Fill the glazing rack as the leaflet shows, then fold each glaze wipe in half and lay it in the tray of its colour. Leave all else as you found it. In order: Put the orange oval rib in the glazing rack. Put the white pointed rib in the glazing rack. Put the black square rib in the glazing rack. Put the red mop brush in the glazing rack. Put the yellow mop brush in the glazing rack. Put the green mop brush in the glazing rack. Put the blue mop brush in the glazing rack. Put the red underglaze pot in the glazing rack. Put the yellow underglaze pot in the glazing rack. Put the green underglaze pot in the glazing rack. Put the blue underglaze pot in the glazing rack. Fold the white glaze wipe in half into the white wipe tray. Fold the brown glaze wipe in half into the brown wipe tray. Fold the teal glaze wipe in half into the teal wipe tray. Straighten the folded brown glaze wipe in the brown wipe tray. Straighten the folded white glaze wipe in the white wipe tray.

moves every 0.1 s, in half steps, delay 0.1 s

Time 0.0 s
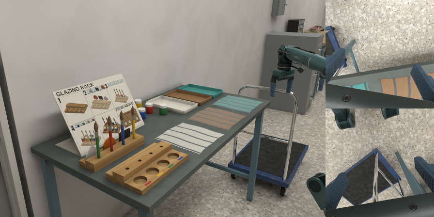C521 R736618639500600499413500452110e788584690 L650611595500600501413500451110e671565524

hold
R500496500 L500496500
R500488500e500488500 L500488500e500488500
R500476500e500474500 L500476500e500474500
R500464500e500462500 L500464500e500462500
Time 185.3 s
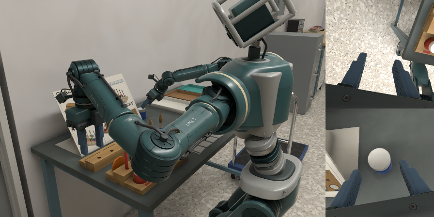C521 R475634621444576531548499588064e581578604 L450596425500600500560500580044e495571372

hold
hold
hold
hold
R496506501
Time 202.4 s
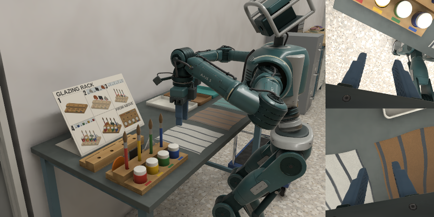C521 R540624618500600501562499579040e592573672 L516596474500600500539500592044e572572433

B499478508
B500480507
B500483506
B499486505
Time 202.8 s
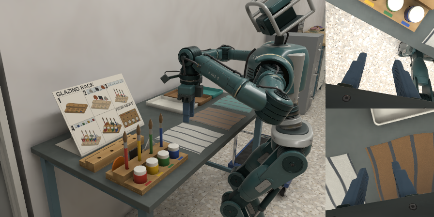C521 R542624625500600501560499580040e593573679 L522596479500600500537500593044e579572440

B499490504
B499493503
hold
hold
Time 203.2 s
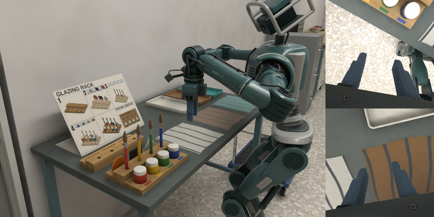C521 R544625628500600501559499581040e594573683 L525596482501600500536500593044e583572444

hold
hold
hold
R495502493 L506506511500502500500
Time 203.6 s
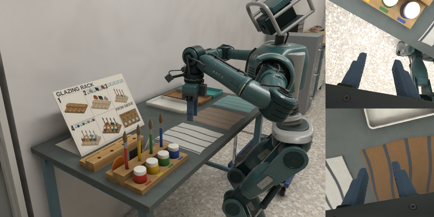C521 R544625628500600501559499581040e594573683 L525596482501600500536500593044e583572444

R489502482 L510512525
R483506470 L515520542500504500500
R477508461 L520526555500508500500
R472512454 L523532563500510500500
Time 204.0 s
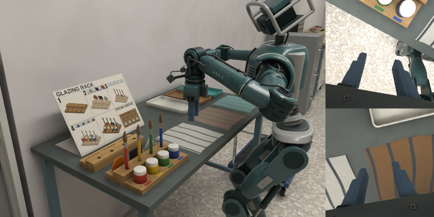C521 R541625624500600501559499581040e589574679 L528599489500600500538500592044e582571444

R470512452 L523534565500508500503
R472510452 L523536565502508500500
R471508450 L526536567502508500495
R471508450 L528536566500510500500
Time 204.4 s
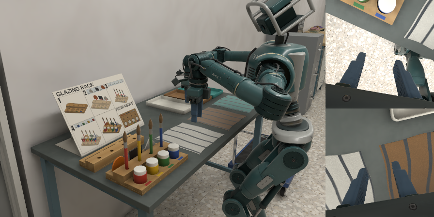C521 R535628613500600501559499581040e582575669 L533606502500600500544500590046e578570446

R471510450 L528534566500510500500
R471510450 L526534567502508500500
R471510450 L526534567502508500500
R471510450e475498448 L526534567500510500500
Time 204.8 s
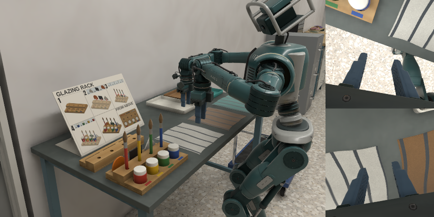C521 R529629603500600501559499581040e576576659 L538614516500600499550500587042e569569449

R469512450498502500500e477498447 L525536565500510500503
R469510449 L525538565502508500500e445492536
R471510450 L525538563502508500496
R471512450500500502500 L523538563500508500500
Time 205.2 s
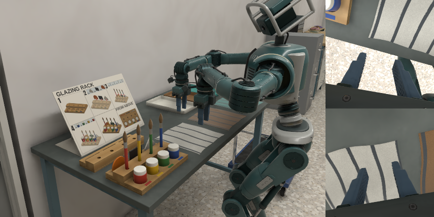C521 R523632594501600501560499580040e572576650 L543621528501600499555500584045e560568455

R472520454 L519544562500506500500
R474526456 L514550558502504500500
R479534461 L515556552502504500500e451514555
R482544469 L514560548
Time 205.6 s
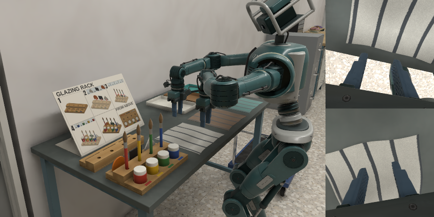C521 R517636583500600501560499580040e569579635 L548631543501600499559500581041e544570469

R488550480 L509560543
R492552489 L507564531
R495550497 L505564517
R498540498 L501552506
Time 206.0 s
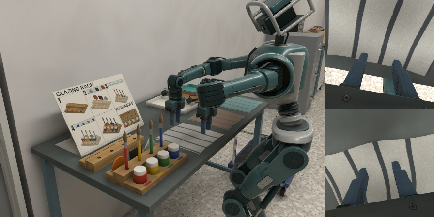C521 R515645579500600501560499580040e569583630 L550643550501600499560500580041e539574477

R500528498 L500538500
R500514500 L500520500
hold
hold
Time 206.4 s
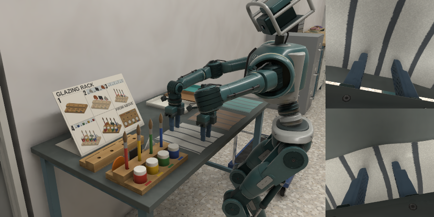C521 R514652579500600501560499580040e570586628 L550651551501600500560500580041e538578479

hold
R500500500
R500508500 L500508500
R500514500 L500514500
R500514500 L500514500
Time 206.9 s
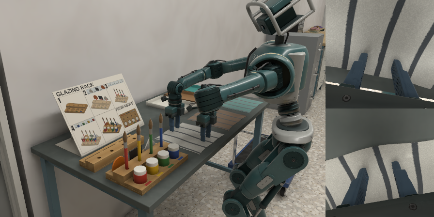C521 R514652579500600501560500580040e570587628 L550652551500600500560500580041e538579479

R500510500 L500508500
R500508500 L500506500
R500508500 L500506500
R500508500
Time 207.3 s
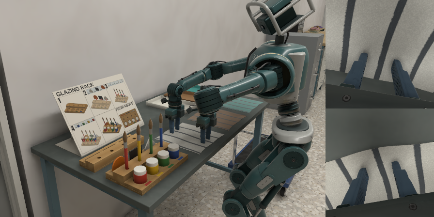C521 R514655579500600501560500580040e570588627 L550654551500600500560500580041e538580479

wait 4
R500506500
hold
hold
R500506500500500500494 L500504500500500500494
hold
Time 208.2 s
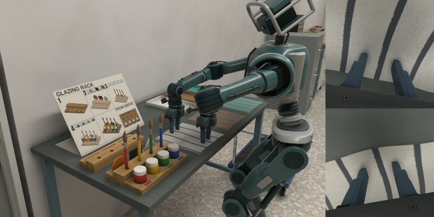C521 R514655579500600501560500580040e570588627 L550654551500600500560500580041e538580479

hold
R500508500 L500506500
R500508500500500500496 L500506498500500500496
R500506500500500500495
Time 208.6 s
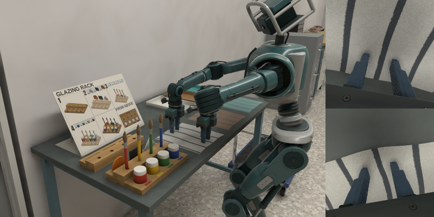C521 R514655579499600501560500580033e570588627 L550654551500600500560500580033e538580479

hold
hold
R500508500500500498495 L498506498500500500494
hold
hold
